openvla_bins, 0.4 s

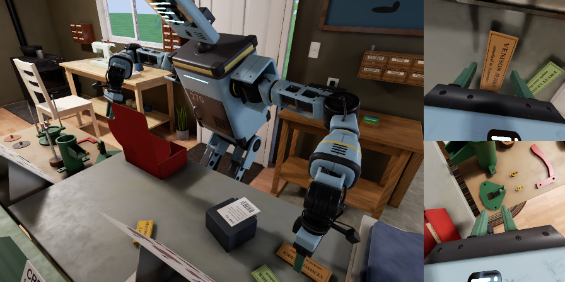R -511 -128 1206, -27 93 25, -67 -37 65, 30. L 254 319 661, -2 88 48, -67 35 -66, 74. Base. Camera 1424, 2 -88 -48

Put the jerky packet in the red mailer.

128 128 128 128 128 128 69 128 137 132 128 128 128 173 128 128 128
